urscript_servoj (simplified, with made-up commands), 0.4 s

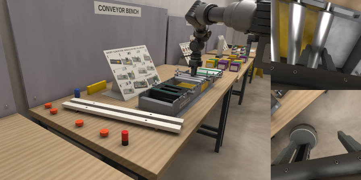R joints 131 50 -128 130 -70 16 -15, 411 -340 1048, 0 0 -100, 0 -100 0, 110. L joints 98 -8 -125 67 -59 21 12, 579 10 890, 0 0 -100, 40 -91 0, 29. Torso joints 755. Base. Camera -265 966 1214, 81 -48 -33, -51 -86 1
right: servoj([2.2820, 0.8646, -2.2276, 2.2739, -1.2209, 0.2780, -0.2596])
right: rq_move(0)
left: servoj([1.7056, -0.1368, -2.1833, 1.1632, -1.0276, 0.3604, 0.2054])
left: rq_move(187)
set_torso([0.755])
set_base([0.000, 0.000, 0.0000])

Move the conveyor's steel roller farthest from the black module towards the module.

right: servoj([2.2831, 0.8656, -2.2273, 2.2763, -1.2212, 0.2777, -0.2582])
left: servoj([1.7354, -0.1290, -2.1657, 1.1848, -1.0453, 0.3719, 0.2111])
left: rq_move(254)
set_base([0.000, 0.000, -0.0002])
